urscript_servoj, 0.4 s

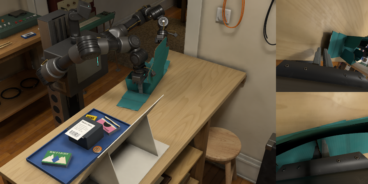R joints 130 -2 -114 86 -67 39 166, 522 -11 865, 6 1 -100, 20 -98 0, 2. L joints 151 78 -121 123 -70 34 -18, 415 371 887, 28 -51 -81, 17 -81 57, 9. Torso joints 456. Base. Camera 1380 -1246 1879, -48 67 -56, 82 57 -1
servoj([2.2689, -0.0263, -1.9937, 1.4933, -1.1691, 0.6750, 2.8975]) # right
rq_move(250) # right
servoj([2.6376, 1.3656, -2.1091, 2.1542, -1.2201, 0.5879, -0.3068]) # left
rq_move(235) # left
set_torso([0.456])
set_base([0.000, 0.000, 0.0000])

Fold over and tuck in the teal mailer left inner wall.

servoj([2.2525, -0.0301, -1.9999, 1.4945, -1.1582, 0.6621, 2.8915]) # right
rq_move(254) # right
servoj([2.6047, 1.3028, -2.1130, 2.1939, -1.2083, 0.5302, -0.2622]) # left
rq_move(255) # left
